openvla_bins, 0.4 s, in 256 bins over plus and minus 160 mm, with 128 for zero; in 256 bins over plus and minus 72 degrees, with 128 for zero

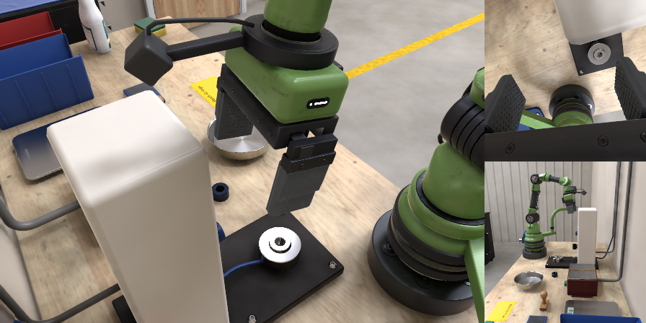R 16 -3 356, -16 77 62, -45 -62 65, 94. Camera 580, -4 -73 -69

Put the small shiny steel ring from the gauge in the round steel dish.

150 121 148 138 85 94 255
